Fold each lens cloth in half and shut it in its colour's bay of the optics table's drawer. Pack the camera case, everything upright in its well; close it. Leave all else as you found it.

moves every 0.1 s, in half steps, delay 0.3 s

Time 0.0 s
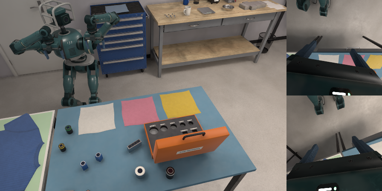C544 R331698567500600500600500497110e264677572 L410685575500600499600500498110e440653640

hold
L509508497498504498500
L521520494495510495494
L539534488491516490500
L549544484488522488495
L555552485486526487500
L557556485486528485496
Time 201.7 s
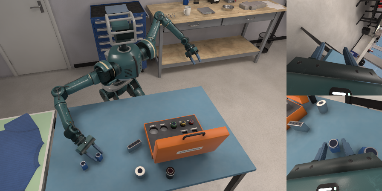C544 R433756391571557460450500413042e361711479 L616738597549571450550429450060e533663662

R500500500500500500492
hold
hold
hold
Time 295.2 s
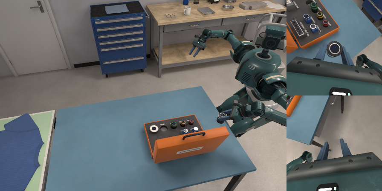C544 R601723608444571457439500579036e694708667 L616731443441571537553500585044e719708400

hold
hold
hold
hold
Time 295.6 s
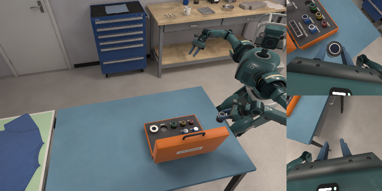C544 R601723608444571457439500579036e694708668 L616731443441571537553500585044e718708400

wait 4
L481498505500494500500
L458498509500488500500
L433498513500482500500
L418500514500476500500
L412496515500474502500
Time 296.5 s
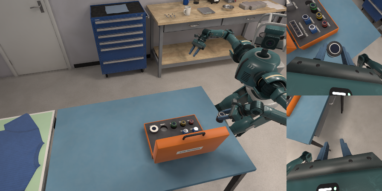C544 R601723608444571457439500579036e694708668 L613731444440571536551500586044e714706399

L412494513500472502500
L415494510502472500500
L416498506502472500500
L413500497500474502500
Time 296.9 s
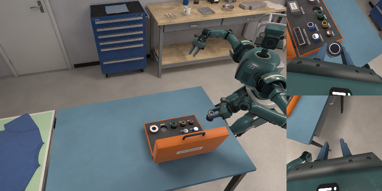C544 R601723609444571457439500579036e694708668 L596730447435571525536500593044e695703398

L411502489500474502500e421486521
L411504485500472500500
L411502485500472500500
L413504487498472500500
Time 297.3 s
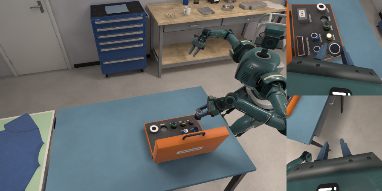C544 R601723609444571457439500579036e694708668 L577730448431571512517499599044e677701402

L411502487498472502500
L413502485500472502500
L421502485500474502500e435490546
L444500486500482500500
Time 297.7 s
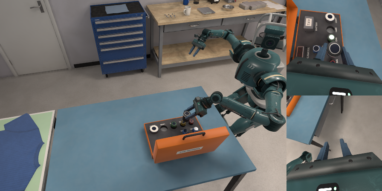C544 R601723608444571457439500579036e694708668 L558731445430572498497499600044e660700409

L465498492500490500500
L485498495500494502500
hold
hold
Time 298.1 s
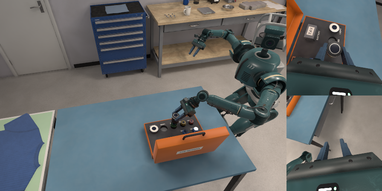C544 R601723609444571457439500579036e694709668 L543732442431571488481499598044e649698417

hold
hold
hold
hold
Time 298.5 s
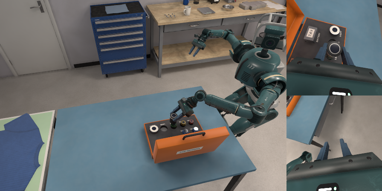C544 R601723608444571457439500579036e694709668 L542732442431571486479499598044e649698418

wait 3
L490500496
L477500494
L463504494
L455506490
L453506488
L455508488
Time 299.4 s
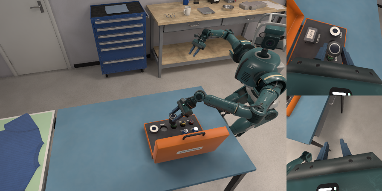C544 R601723608444571457439500579036e694709668 L538732441431571486479499598044e646699420

L469518493
L485528495
L496530497498500500500
L500524500
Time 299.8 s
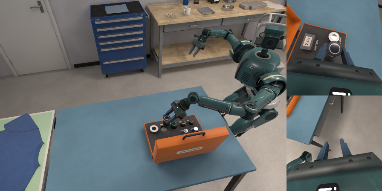C544 R601723609444571457439500579036e694709668 L529734439431571486479499598044e640700427

L502518502
L502518500
L500516500
L500512500
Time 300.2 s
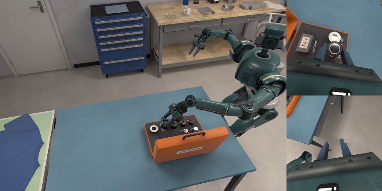C544 R601723608444571457439500579036e694709668 L528740439431571486479500598044e639703427

L500506500
L500504500
hold
hold
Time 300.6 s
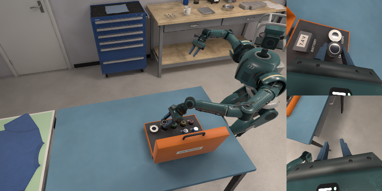C544 R601723609444571457439500579036e694709668 L528744439431571486480500598044e639704427

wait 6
L500502500
L502506502
hold
hold
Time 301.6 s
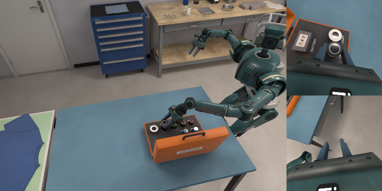C544 R601723609444571457439500579036e694709668 L528744439431571486480500598044e639704427

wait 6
L500500500
L500502500
L500506500
L500508502
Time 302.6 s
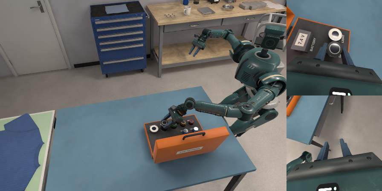C544 R601723608444571457439500579036e694709668 L528745439431571486479500598044e639704427

L502510502
L504510503
L502510500
L502512498
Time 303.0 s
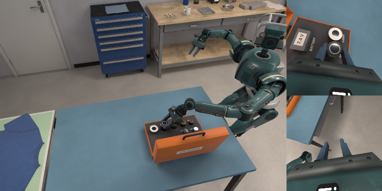C544 R601723609444571457439500579036e694709668 L528747439431571486480500598044e639705427

L502510500
L500508500
hold
L500502500
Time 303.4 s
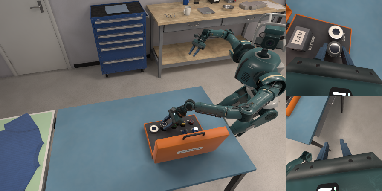C544 R601723608444571457439500579036e694709668 L528749439431571486479500598044e639706427

hold
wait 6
L500498500500500500514
L502498500500500500513
L502500500
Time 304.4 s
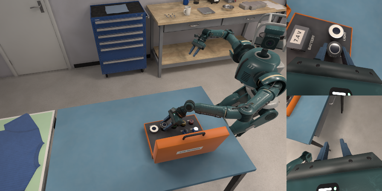C544 R601723608444571457439500579036e694709668 L528750439431571486479500598044e639707427

hold
hold
hold
L500474498
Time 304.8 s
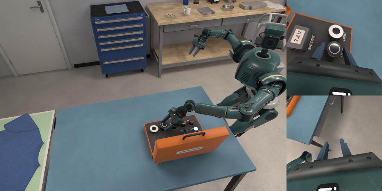C544 R601723609444571457439500579036e694709668 L528750439431571486479500598057e639706427

L499446494
L499432496
L500438500
L500460502
hold
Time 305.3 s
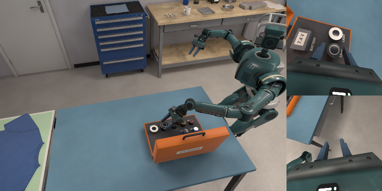C544 R601723609444571457439500579036e694709668 L528742438431571486480500598057e639703427

hold
hold
L511482498500500500503
L521462494500500500497e519478481
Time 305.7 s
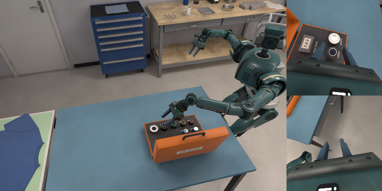C544 R601723608444571457439500579036e694709668 L528736438431571486480500598057e639701427

L536442490
L544434491500500500493
L548426492
L548424492
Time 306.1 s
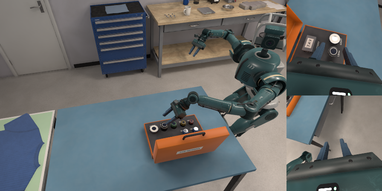C544 R601723609444571457439500579036e694708668 L532729437431571486479500598054e643697423

L547424488
L544426481500500500497
L538428470
L531428461
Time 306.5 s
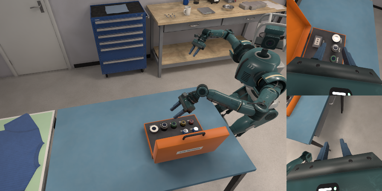C544 R601723609444571457439500579036e694708668 L543713435431571486479500598052e650692418

L526428454
L522432457
L513458472
L504486490500500498503
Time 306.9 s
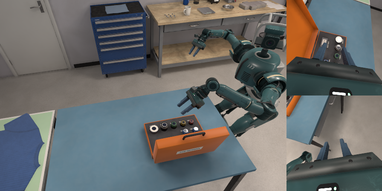C544 R601723608444571457439500579036e694708668 L550697428431571486480500598049e655687415

hold
L500500502500500500496
L500500500
hold
